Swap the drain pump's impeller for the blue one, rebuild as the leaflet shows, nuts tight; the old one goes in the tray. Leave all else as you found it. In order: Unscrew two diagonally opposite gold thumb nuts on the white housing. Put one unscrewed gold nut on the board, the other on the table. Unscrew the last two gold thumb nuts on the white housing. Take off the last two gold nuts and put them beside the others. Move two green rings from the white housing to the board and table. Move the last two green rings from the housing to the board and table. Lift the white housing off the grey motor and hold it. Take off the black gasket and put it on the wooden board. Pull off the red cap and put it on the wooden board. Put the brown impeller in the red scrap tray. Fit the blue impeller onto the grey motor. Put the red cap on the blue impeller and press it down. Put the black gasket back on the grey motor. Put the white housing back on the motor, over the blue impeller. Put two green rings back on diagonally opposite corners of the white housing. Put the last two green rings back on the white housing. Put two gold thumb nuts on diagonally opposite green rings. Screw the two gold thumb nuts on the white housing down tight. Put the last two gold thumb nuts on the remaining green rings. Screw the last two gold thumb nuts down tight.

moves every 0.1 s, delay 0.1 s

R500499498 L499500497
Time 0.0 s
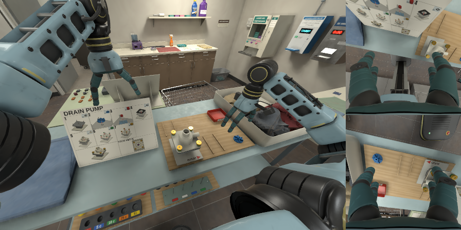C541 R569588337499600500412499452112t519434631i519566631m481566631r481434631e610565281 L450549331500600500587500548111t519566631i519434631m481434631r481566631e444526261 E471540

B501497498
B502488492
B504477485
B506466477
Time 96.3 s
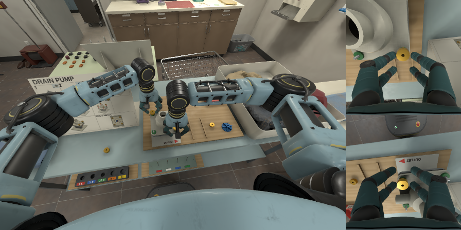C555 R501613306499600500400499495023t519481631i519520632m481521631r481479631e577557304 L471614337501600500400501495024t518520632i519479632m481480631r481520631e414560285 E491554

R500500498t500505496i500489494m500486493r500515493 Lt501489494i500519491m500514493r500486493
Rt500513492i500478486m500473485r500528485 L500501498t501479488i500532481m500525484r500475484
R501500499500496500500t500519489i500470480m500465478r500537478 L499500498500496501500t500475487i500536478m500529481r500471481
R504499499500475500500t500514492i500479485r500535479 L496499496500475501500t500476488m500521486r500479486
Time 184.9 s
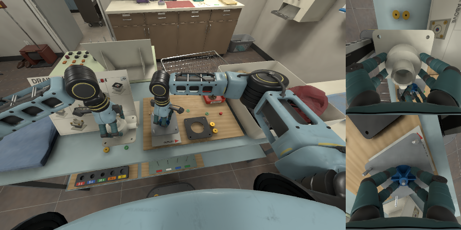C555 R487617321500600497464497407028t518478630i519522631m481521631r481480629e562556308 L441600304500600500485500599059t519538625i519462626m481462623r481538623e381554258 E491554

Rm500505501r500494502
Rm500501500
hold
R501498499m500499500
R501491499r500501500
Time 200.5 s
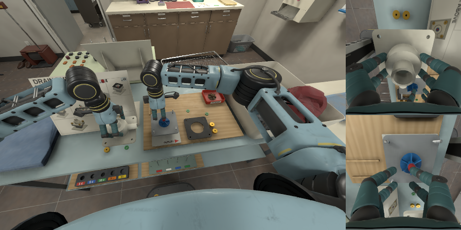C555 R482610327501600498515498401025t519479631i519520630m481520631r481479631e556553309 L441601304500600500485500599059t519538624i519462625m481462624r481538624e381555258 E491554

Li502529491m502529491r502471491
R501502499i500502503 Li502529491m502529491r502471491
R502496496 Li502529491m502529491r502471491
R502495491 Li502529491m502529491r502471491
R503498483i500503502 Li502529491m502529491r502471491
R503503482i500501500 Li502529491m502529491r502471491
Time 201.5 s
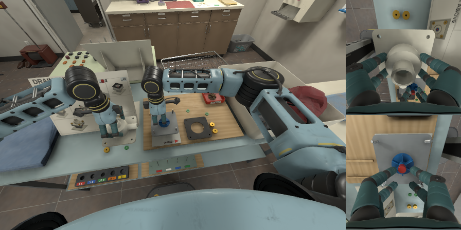C555 R482612321500600500515500401026t519479631i519521632m481520631r481479631e558554309 L441601304500600500485500599059t519538624i519462625m481462624r481538624e381555258 E491554

R501503500 Li502529491m502529491r502471491
Li502529491m502529491r502471491
Li502529491m502529491r502471491
Li502529491m502529491r502471491
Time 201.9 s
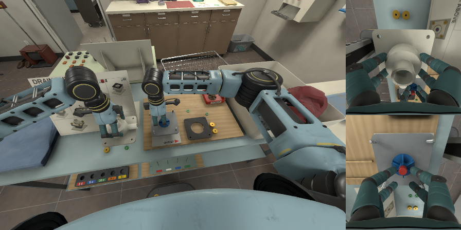C555 R482613321500600500515500401026t519479631i519521631m481520631r481479631e558554308 L441601303500600500485500599059t519538625i519462625m481462624r481538624e381555257 E491554

Li502529491m502529491r502471491
Rt500504500i500495500m500496501r500506500 Li502529491m502529491r502471491
Li502529491m502529491r502471491
Rt500504500i500495500m500496500r500506500 Li502529491m502529491r502471491
Rt500504500i500495500m500495500r500506500 Li502529491m502529491r502471491
Rt500504500i500495500m500495500r500506500 Li502529491m502529491r502471491
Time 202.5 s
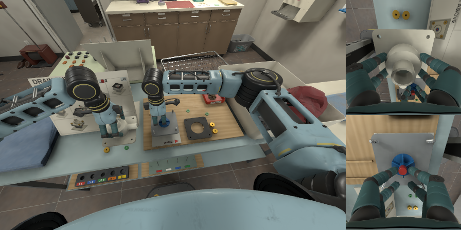C555 R482613321500600500515500401018t519483631i519517631m481517631r481484631e558554308 L441601303500600500485500599059t519538625i519462625m481462624r481538624e381555257 E491554

Rt500499500i500495500m500495500r500506500 Li502529491m502529491r502471491
Ri500500499m500495500r500506500 Li502529491m502529491r502471491
Ri500500499m500495500r500506500 Li502529491m502529491r502471491
Rm500495500r500505500 Li502529491m502529491r502471491
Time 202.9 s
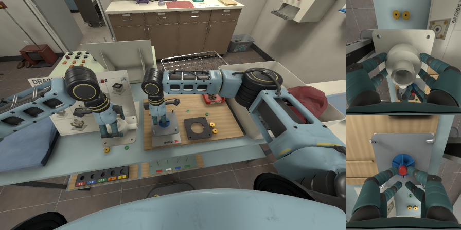C555 R482613321500600500515500401015t519483631i519514631m481512631r481491631e558554308 L441601303500600500485500599059t519538625i519462625m481462624r481538624e381555257 E491554

Rm500495500 Li502529491m502529491r502471491
Rt500501500i500498500m500498499r500503499 Li502529491m502529491r502471491
Rt500504499i500495499m500495498r500506497 Li502529491m502529491r502471491
R501499499 Li502529491m502529491r502471491
R501498499i500495498m500495498 Li502529491m502529491r502471491
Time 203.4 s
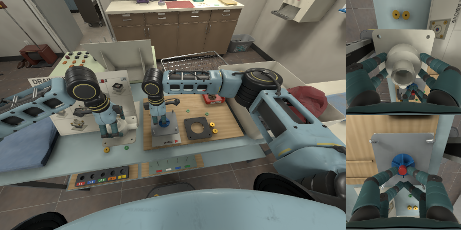C555 R482613321500600500515500401014t519484631i519514631m481508631r481495631e558554308 L441601303500600500485500599059t519538625i519462625m481462624r481538624e381555257 E491554

R501496500 Li502529491m502529491r502471491
R501495500 Li502529491m502529491r502471491
Li502529491m502529491r502471491
Li502529491m502529491r502471491
Li502529491m502529491r502471491
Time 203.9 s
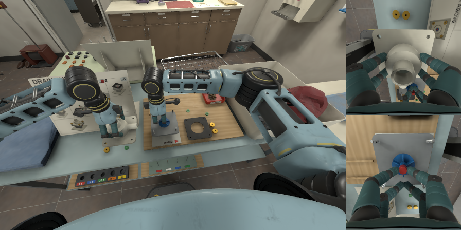C555 R482612321500600500515500401014t519484631i519514631m481508631r481495631e558554308 L441601303500600500485500599059t519538625i519462625m481462624r481538624e381555257 E491554

Li502529491m502529491r502471491
Ri500494498 Li502529491m502529491r502471491
Li502529491m502529491r502471491
Rt500501500i500497499m500497499r500503499 Li502529491m502529491r502471491
Rt500499500i500501500m500499500r500499500 Li502529491m502529491r502471491
Rt500498500i500502500m500502500r500498500 Li502529491m502529491r502471491
Rt500496500i500504500m500505500r500496500 Li502529491m502529491r502471491
Rt500490500i500510500m500516500r500485500 Li502529491m502529491r502471491
Rt500479500i500521500m500526500r500472500 Li502529491m502529491r502471491
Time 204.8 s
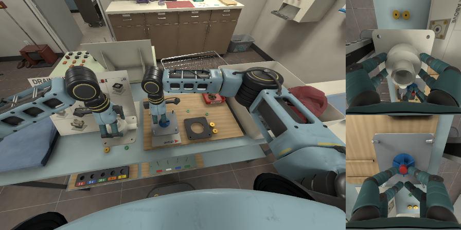C555 R482612321500600500515500401020t519481631i519517631m481511631r481492631e558554308 L441601303500600500485500599059t519538625i519462625m481462624r481538624e381555257 E491554

Rt500469500i500531500m500534500r500463500 Li503529491m502529491r502471491
Rt500464500i500537500m500538499r500459499 Li503529491m502529491r502471491
Rt500462494i500539495m500540496r500459496 Li503529491m502529491r502471491
Rt500466489i500536489m500537490r500462490 Li503529491m502529491r502471491
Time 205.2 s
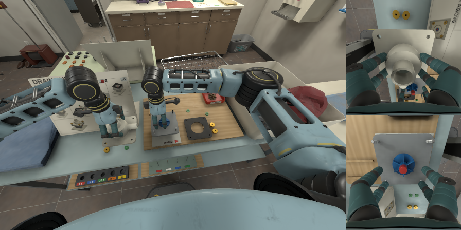C555 R482612321500600500515500401090t519445632i519551632m481548632r481452632e558554308 L441601303500600500485500599059t519538625i519462625m481462624r481538624e381555257 E491554

Rt500481491i500523490 Li503529491m502529491r502471491
Rm500514493 Li503529491m502529491r502471491
Li503529491m503529491r503471491
Ri500502499 Li503529491m503529491r503471491
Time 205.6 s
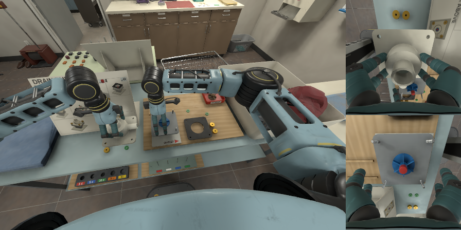C555 R482612321500600500515500401112t519420622i519579623m481578623r481421623e558554308 L441601303500600500485500599059t519538625i519462625m481462624r481538624e381555257 E491554

Li503529491m503529491r503471491
Li503529491m503529491r503471491
R501495499e501496500 Li503529491m503529491r503471491
R501488499e501492500 Li503529491m503529491r503471491
R509483500e509491500 Li503529491m503529491r503471491
R524483501e522492499 Li503529491m503529491r503471491
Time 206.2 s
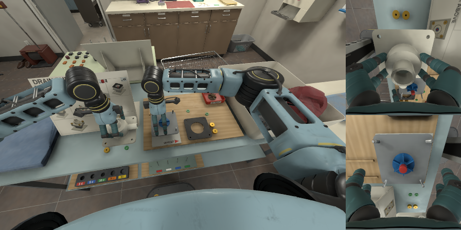C555 R482611321500600500515500401112t519420622i519580622m481580623r481420623e558553308 L441601303500600500485500599059t519538625i519462625m481462624r481538624e381555257 E491554

R543489502e540494496 Li503529491m503529491r503471491
R560495503 Li503529491m503529491r503471491
R570503503 Li503529491m503529491r503471491
R574511503 Li503529491m503529491r503471491
